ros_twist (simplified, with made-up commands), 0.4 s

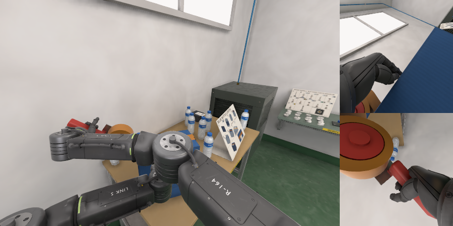R 717 42 412, 85 -44 29, 44 29 -85, 0, tips 8 23 105, 20 32 75, 4 26 68, -7 21 69, -16 27 73. L 580 -199 304, 79 -16 -59, -48 42 -77, 0, tips 10 -43 101, 19 -45 106, 3 -46 107, -11 -38 102, -23 -40 92. Base. Head -23 24. Camera 138 -35 680, 84 -36 -40, -39 -92 0

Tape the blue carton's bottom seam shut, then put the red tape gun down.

right_twist: {linear: {x: -0.005, y: -0.033, z: 0.059}, angular: {x: 0.56, y: -0.07, z: 0.00}}
right_gripper: {position: 0.001}
right_thumb: {thumb_x: 0.000, thumb_y: 0.000, thumb_z: 0.000}
right_index: {index_x: 0.000, index_y: 0.000, index_z: 0.000}
right_middle: {middle_x: 0.000, middle_y: 0.000, middle_z: 0.000}
right_ring: {ring_x: 0.000, ring_y: 0.000, ring_z: 0.000}
right_little: {little_x: 0.000, little_y: 0.000, little_z: 0.000}
left_twist: {linear: {x: 0.000, y: 0.000, z: 0.000}, angular: {x: 0.00, y: 0.00, z: 0.00}}
left_gripper: {position: 0.000}
left_thumb: {thumb_x: 0.000, thumb_y: 0.000, thumb_z: 0.000}
left_index: {index_x: 0.000, index_y: 0.000, index_z: 0.000}
left_middle: {middle_x: 0.000, middle_y: 0.000, middle_z: 0.000}
left_ring: {ring_x: 0.000, ring_y: 0.000, ring_z: 0.000}
left_little: {little_x: 0.000, little_y: 0.000, little_z: 0.000}
cmd_vel: {linear: {x: 0.000, y: 0.000}, angular: {z: 0.000}}
head: {pan: 0.00, tilt: 0.00}
